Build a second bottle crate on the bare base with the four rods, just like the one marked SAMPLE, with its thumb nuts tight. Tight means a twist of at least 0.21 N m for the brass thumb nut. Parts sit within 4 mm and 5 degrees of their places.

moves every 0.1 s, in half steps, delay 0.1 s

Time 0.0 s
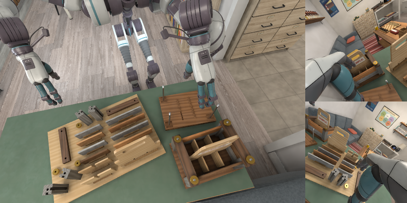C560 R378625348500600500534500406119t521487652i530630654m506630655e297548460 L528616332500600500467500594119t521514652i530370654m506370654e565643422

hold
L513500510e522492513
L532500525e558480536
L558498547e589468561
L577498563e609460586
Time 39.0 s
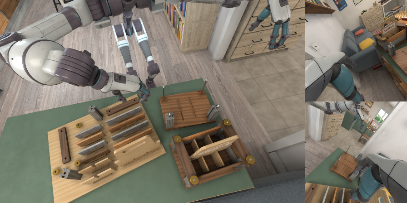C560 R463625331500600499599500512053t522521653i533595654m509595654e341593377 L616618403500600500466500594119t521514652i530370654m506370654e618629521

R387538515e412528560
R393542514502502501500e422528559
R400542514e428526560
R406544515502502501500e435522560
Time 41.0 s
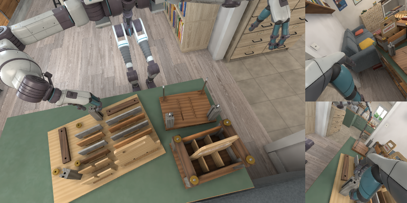C560 R404659340500600501600500507053t522521653i533595654m509595654e301608413 L616618403500600500466500594119t521514652i530370654m506370654e618629520

R500546500t500505500i500496500m500495500e501500498
R500542500
R500524500t500504500i500496500m500495500
Rt500503500i500496500m500495500
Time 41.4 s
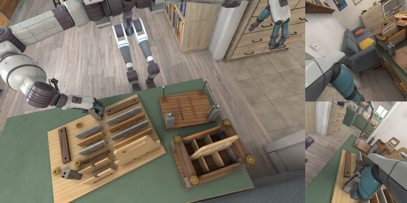C560 R404669339500600501600500507046t522525653i533592654m509591654e301609413 L616618403500600500466500594119t521514652i530370654m506370654e618629520

Rt499503500m500495500
Rt499503500i500496500m500495500
Rt500504500i500497500m500495500
R500496500t500504500i500497500m500495500
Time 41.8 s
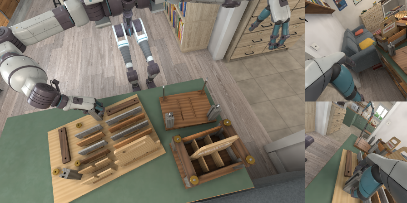C560 R404670340500600500600500507038t521528653i533587654m509585654e301609413 L616618403500600500466500594119t521514652i530370654m506370654e618629520

R500476500t500504500i500497500m500499500
R500454500t500499500i500497501
R500442500t500501499i500501500m500499499
R500444500t501514497i500496499m500492498
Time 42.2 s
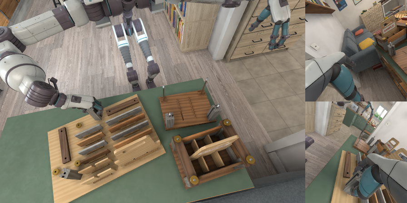C560 R404665340500600500600500507034t521530653i533585655m509584655e300609413 L616618403500600500466500594119t521514652i530370654m506370654e618629520

R500466500t503528493i499490497m499487496
Rt503535488i498484495m499483493
Rt503533489m499482493
Rt503533489i498483495m499481492
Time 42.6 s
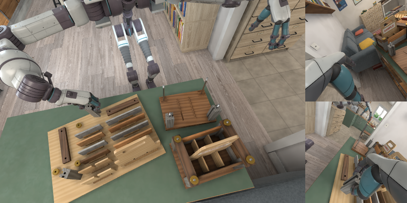C560 R404658340500600500600500507030t522533653i533584654m509583655e300608413 L616618403500600500466500594119t521514652i530370654m506370654e618629520

R503498502500502500500
R522490506500514500500
R546480513497528501500
R574466520496540502500
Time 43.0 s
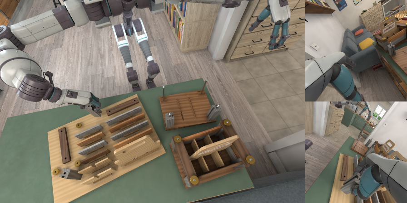C560 R406657340500600501600500502030t522533653i533584654m509582655e300607413 L616618403500600500466500594119t521514652i530370654m506370654e618629520

R596454526497548501500e515482479
R607442527496550500500e524474467
R608436528496546500500e540472451
R610434529496544500500e551468440
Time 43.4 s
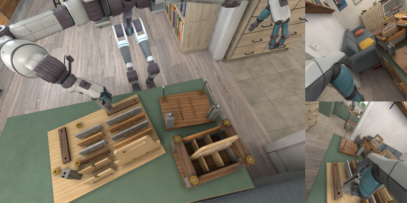C560 R425648345498600499595501469030t522533653i533584654m509582655e304604408 L616618403500600501466500594119t521514652i530370654m506370654e618629520

R610436529496542500500e566462430
R608436528497542501500e577450427
R608434528497540501500
R607432527497540501500
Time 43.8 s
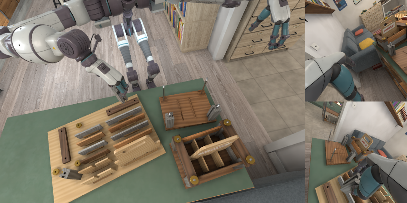C560 R448634351497600498580501440030t522533653i533584654m509582655e318595394 L616618403500600501466499594119t521514652i530370654m506370654e618629520

R607436527496540502500e620432429
R605438526496540502500e628424438
R602442527498538503500e634424448
R600452528498538503500e637428459
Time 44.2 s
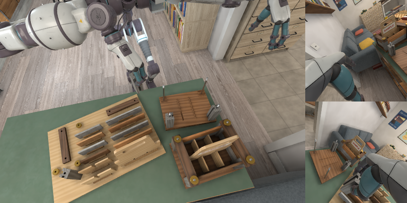C560 R471620356495600497558501419030t522533653i533584654m509582655e343581378 L616618403500600501466499594119t521514652i530370654m506370654e618629520

R598462527498538503500e638434469
R593484524499536502500e633448478
R583504520499532502500e622462485
R555534513499524502500e586490487
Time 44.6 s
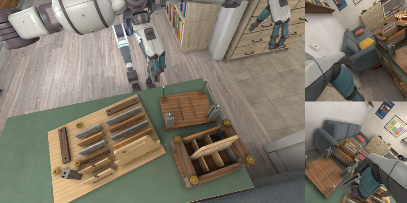C560 R492612362493600499533501406030t522533653i533584654m509582655e372567371 L616618403500600501466499594119t521514652i530370654m506370654e618629520

R526554508499514502500e546514488
R502556501e515522490
R494546499498500499500e497518494
R494526499
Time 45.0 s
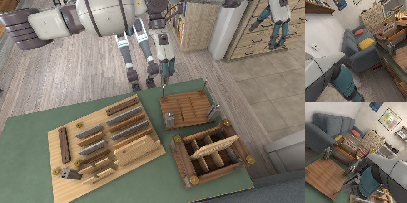C560 R500622364492600500521501402030t522533653i533584654m509582655e385568368 L616618403500600501466500594119t521514652i530370654m506370654e618629520

hold
hold
hold
R502500504500498500500
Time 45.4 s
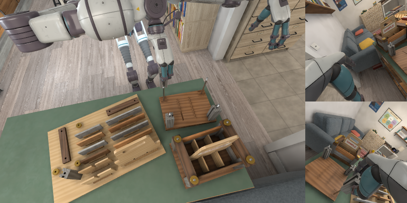C560 R499625364492600499521501402030t522533653i533584654m509582655e384569368 L616618403500600500466500594119t521514652i530370654m506370654e618629521

R503502506499498502500
R504506505
R502510501
R500514500
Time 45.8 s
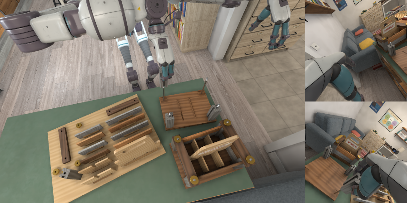C560 R500626364491600498522500402030t522533653i533584654m509582655e385569368 L616618403500600500466500594119t521514652i530370654m506370654e618629521

R498514499
hold
R500502500
hold
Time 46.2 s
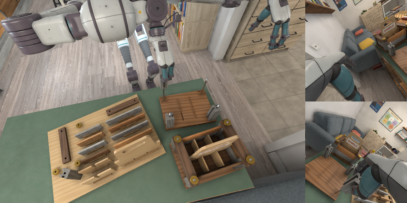C560 R499628364491600498522500402030t522533653i533584654m509582655e385571367 L616618403500600500466500594119t521514652i530370654m506370654e618629521

hold
R500524500
R499554502500498500500
R499578502e503532490
R500586500
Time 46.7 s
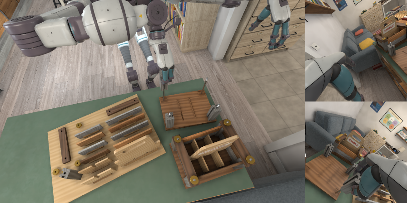C560 R499634365491600498523500403030t522533653i533584654m509582655e385574366 L616618403500600500466500594119t521514652i530370654m506370654e618629521

R500590500
R500588500e507548488
R499576502e509536492
R499558502e507526495
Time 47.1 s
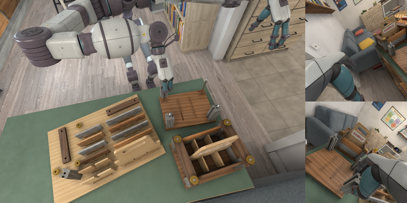C560 R500653364491600498523500403030t522533653i533584654m509582655e387583364 L616618403500600500466500594119t521514652i530370654m506370654e618629520

R502540501498500499500
R502526501498500496500
R500514500
R500508500
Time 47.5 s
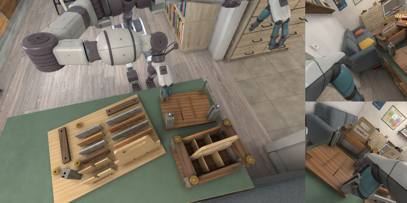C560 R500663364492600497523499403030t521533653i533584654m509582654e387588363 L616618403500600500466500594119t521514652i530370654m506370654e618629520

hold
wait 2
R500502500
R499502502
R496502502
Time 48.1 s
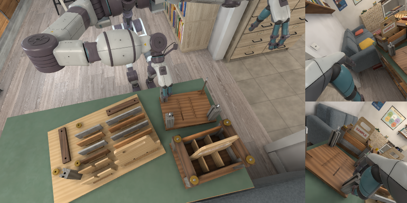C560 R500663365493600497523499403030t521533653i533584654m509582654e387589363 L616618403500600500466500594119t521514652i530370654m506370654e618629520

R496502502502500501500
R495502504
R495502504502500504500
hold
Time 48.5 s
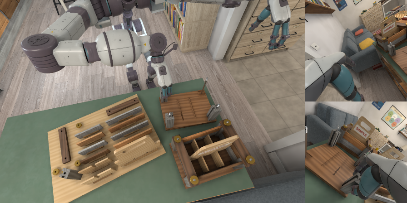C560 R499663365492600498523500403030t522533653i533584654m509582654e387589363 L616618403500600500466500594119t521514652i530370654m506370654e618629520

R497500505
R497502505
R499504502
R503506499
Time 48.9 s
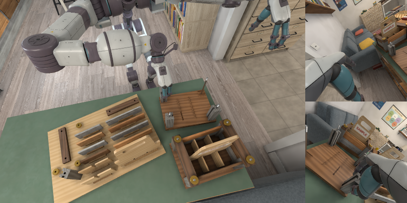C560 R499664365491600498523500403030t522533653i533584654m509582654e387589363 L616618403500600500466500594119t521514652i530370654m506370654e618629520

R504508498
R504504498500500500500
hold
hold
Rt501517496i499492498m499491497
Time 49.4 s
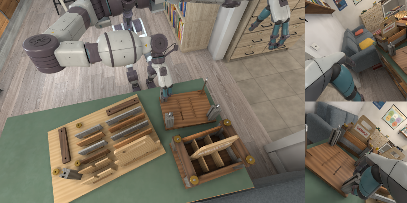C560 R499665365491600498523500403030t522533653i533584654m509582654e388590362 L616618403500600500466500594119t521514652i530370654m506370654e618629520

R500500500t501500500i500499500m500499500
Rt500499500i500501500m500501500
hold
Rt500501500i500501500m500501500
Rt500500499i500501500m500501500
Rt500496500i500505500m500505500
Rt500491499i500510500m500511499
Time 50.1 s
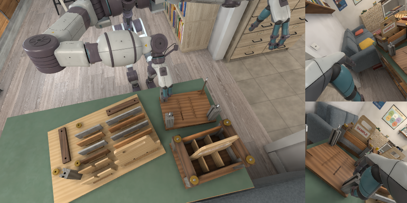C560 R499664365491600498523500403035t522530653i533586654m509584655e388590362 L616618403500600500466500594119t521514652i530370654m506370654e618629520

Rt500492500m500509499
R500494500t500496500i500504500m500505500
R500472500
R500446500i500498500e495468504
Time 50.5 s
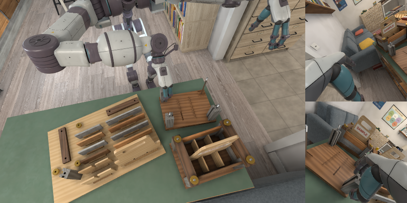C560 R499663365491600498523500403052t521522653i533595654m509594654e388590362 L616618403500600500466500594119t521514652i530370654m506370654e618629520

R496426500e490456510
R484412500500502500500i500499500e476448514
R454408499500504500500e450450519
R427406499501508498500i500501500
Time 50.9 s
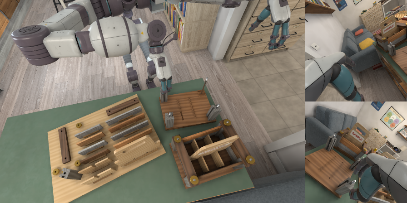C560 R497647365492600498522500402051t522522653i533593654m509594654e385581365 L616618403500600500466500594119t521514652i530370654m506370654e618629520

R408414491501510498500
R401428475503510499500e399478534
R399450455503510499500e393492537
R397468438500510500500t500499500m500501500e395508538
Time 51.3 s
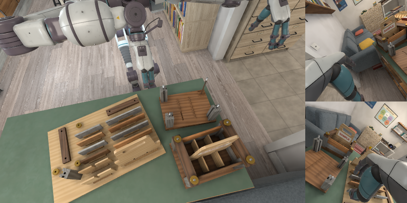C560 R477629361493600499515500401051t522522653i533594654m509594654e365574371 L616618403500600500466500594119t521514652i530370654m506370654e618629521

R396484428500512500500e400524537
R397492422501512498500e408528539
R399500419501512498500e417528540
R403504416498512499500e425530538
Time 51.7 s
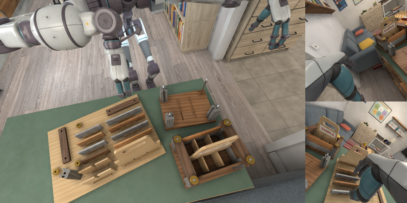C560 R455626345495600500507501400052t521522653i533594654m509595655e343578379 L616618403500600500466500594119t521514652i530370654m506370654e618629521

R406508415498510499500e432530537
R406510415498510499500i500501500e443530534
R408514415498512499500e450530531
R411514414498512499500e455524530
